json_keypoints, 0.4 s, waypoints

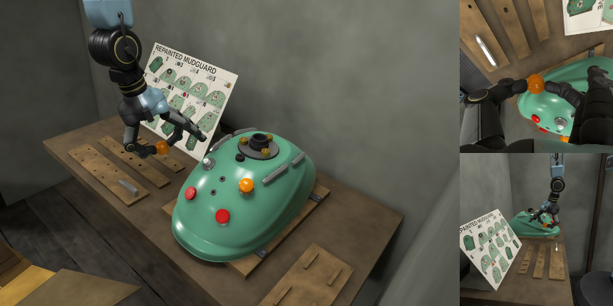R 573 80 148, 27 -15 -95, 89 -35 30, 28, tips 0 -27 157, 30 104 173, 0 24 160, -30 102 173. Base. Camera 148 -490 626, 64 52 -57, 66 -74 7
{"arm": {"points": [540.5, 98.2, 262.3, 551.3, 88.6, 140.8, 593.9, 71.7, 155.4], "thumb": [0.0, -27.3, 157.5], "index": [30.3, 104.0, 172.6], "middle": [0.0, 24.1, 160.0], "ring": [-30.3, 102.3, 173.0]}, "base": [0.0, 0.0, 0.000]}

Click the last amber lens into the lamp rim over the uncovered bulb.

{"arm": {"points": [516.6, 25.0, 302.5, 553.9, 1.2, 189.7, 581.7, -10.3, 206.5], "thumb": [0.0, -23.4, 155.8], "index": [30.3, 99.0, 174.2], "middle": [0.0, 16.8, 157.4], "ring": [-30.3, 97.9, 175.7]}, "base": [0.1, 0.0, 0.001]}
